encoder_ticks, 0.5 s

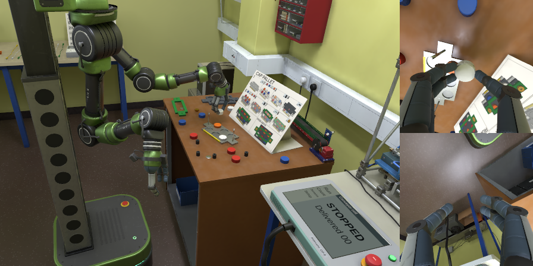R joints 56 -18 141 -30 -100 -120, 207 -467 116, 16 0 -99, 55 83 9, 50, tips 0 -34 146, 12 33 146, -12 33 146. L joints -19 34 71 -25 -74 -139, 692 62 90, -2 0 -100, 93 37 -2, 31, tips 0 23 144, 12 -25 146, -12 -25 146. Torso joints 559. Base. Camera -9 -1296 826, 34 79 -50, 93 -38 4
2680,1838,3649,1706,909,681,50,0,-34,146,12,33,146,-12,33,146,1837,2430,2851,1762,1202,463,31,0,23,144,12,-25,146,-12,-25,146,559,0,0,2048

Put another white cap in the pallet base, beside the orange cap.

2679,1838,3649,1706,909,681,50,0,-34,146,12,33,146,-12,33,146,1742,2466,2717,1742,1282,528,16,0,11,141,12,-13,143,-12,-12,143,559,0,0,2048
